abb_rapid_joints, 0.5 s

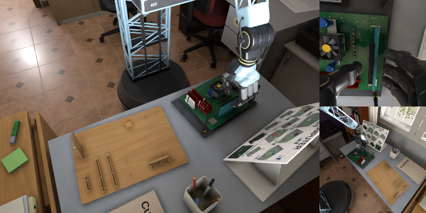R joints -9 44 -9 99 10 36 -14, 759 30 858, 3 0 -100, 99 14 3, 36, tips 0 -31 176, 30 29 178, 0 28 178, -30 29 178. Torso joints 504. Camera 1146 -508 1552, -55 27 -79, 45 89 -1
MoveAbsJ [-8.6,44.1,-8.5,98.8,10.5,35.9,-13.8], vmax, fine, tool0;
g_MoveTo 35.8;
Set_thumb [0.0,-30.8,175.7];
Set_index [30.3,28.9,178.2];
Set_middle [0.0,28.3,177.9];
Set_ring [-30.3,28.8,178.0];
Set_torso [504.5];

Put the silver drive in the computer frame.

MoveAbsJ [-8.9,41.9,-9.4,97.8,9.5,41.0,-16.0], vmax, fine, tool0;
g_MoveTo 36.0;
Set_thumb [0.0,-31.0,175.4];
Set_index [30.3,29.2,177.6];
Set_middle [0.0,29.1,177.8];
Set_ring [-30.3,29.0,178.0];
Set_torso [505.3];
